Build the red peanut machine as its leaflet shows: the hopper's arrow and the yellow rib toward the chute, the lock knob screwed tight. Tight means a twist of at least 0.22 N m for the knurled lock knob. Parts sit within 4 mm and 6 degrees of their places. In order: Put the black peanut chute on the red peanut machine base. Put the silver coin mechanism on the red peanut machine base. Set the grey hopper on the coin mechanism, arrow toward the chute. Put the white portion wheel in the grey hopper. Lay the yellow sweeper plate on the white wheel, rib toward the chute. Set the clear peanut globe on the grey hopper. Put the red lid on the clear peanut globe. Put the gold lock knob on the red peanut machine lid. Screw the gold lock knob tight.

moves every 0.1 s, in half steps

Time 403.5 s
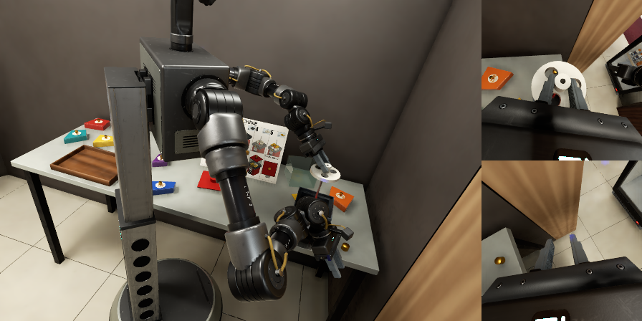C532 R598673382552578467446500416032e525628342 L599632462561566456442500419026e530584550

hold
L499500502
L498504504502500501500
L498508504
L497510501
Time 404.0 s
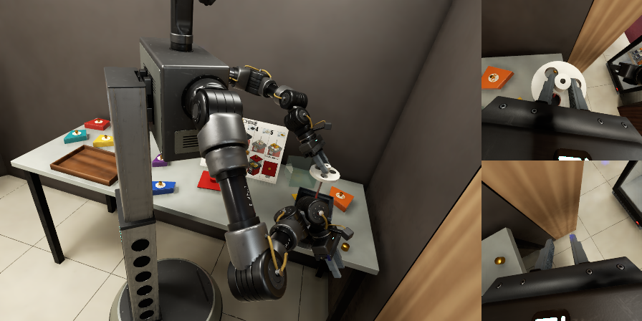C532 R598673382552578467446500416032e525628342 L599633463561567457442500419026e530584550

L498508499
hold
hold
hold
L500514500
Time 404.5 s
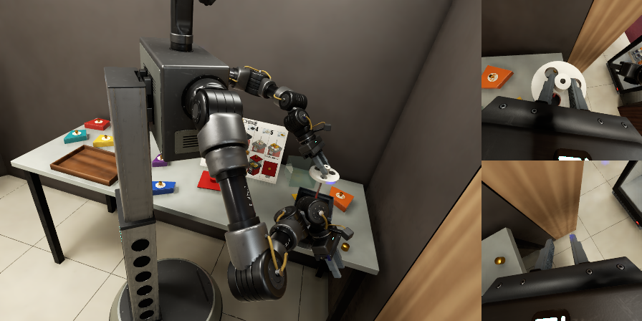C532 R598673382552578467446500416032e525628342 L599634462561567457442500419026e530585549

L500532500499500502500
L500544500
L500544500
L497532501
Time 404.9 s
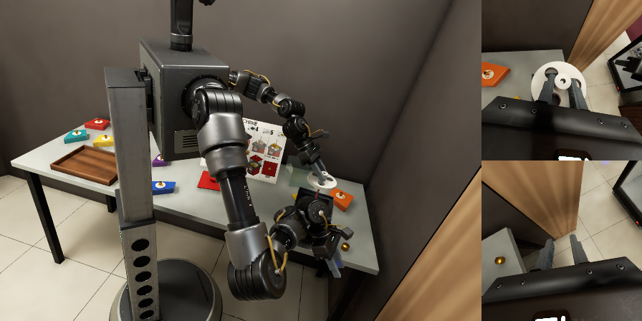C532 R598672382552578467446500416032e525628342 L599641463560567457442500419027e529590549

hold
hold
hold
hold
L500528500
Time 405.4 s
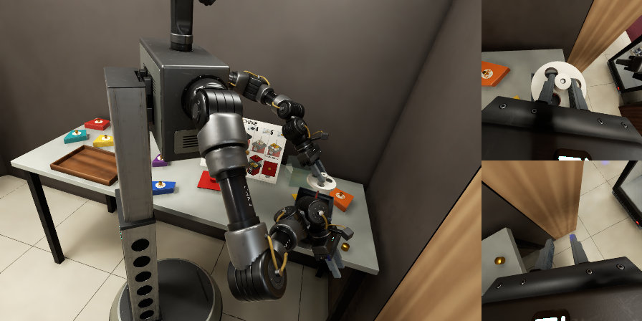C532 R598673382552578467446500416032e525628342 L599643463560567457442500419026e529591549

L500558500
L500580500499500497500
L498586499
L498586499
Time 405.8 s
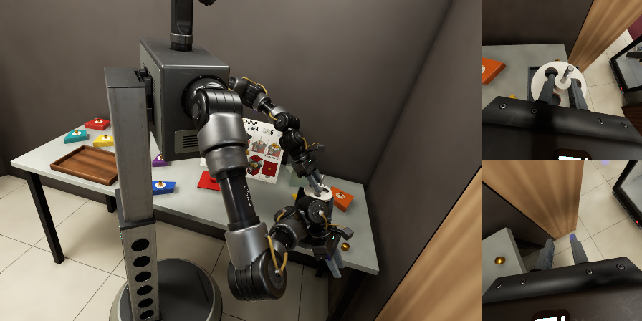C532 R598673382552578467446500416032e525628342 L599658463561567457442500419026e526599547

L500578500498500499500
L500560500
L498544499
L498528499
